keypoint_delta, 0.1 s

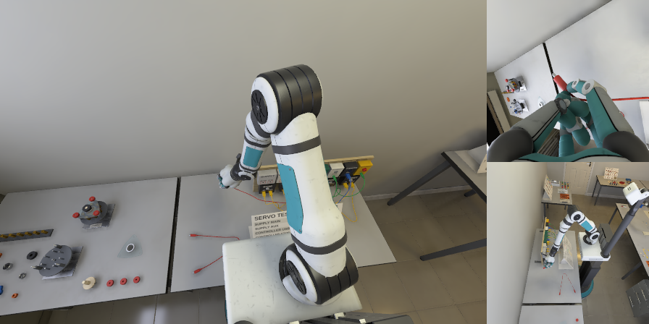R -100 797 481, -48 83 29, 26 45 -85, 16, tips 0 32 88, 11 -4 145, -8 -8 125, -5 -1 140, 18 4 102. Base. Camera 1874, 0 80 60, 100 0 0

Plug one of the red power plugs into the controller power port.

R495473502494494510499504492t500496512i482506487m495490484r517492486l501503491 B500500500
